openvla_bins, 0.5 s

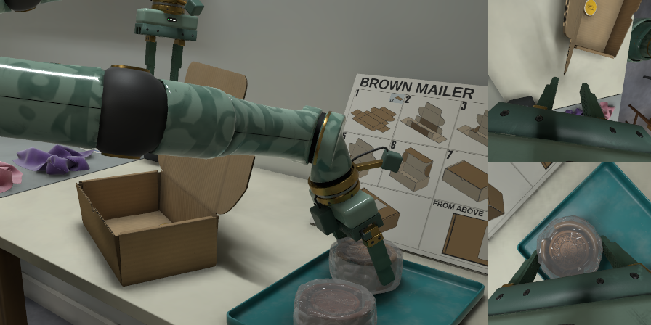R 177 142 856, 38 84 40, 35 27 -90, 100. L -161 -171 1138, -12 98 17, -87 -2 -49, 39. Base. Camera 1196, 0 -96 -28

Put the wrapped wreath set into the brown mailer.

125 117 122 128 128 128 217 128 128 128 128 128 128 91 128 128 128
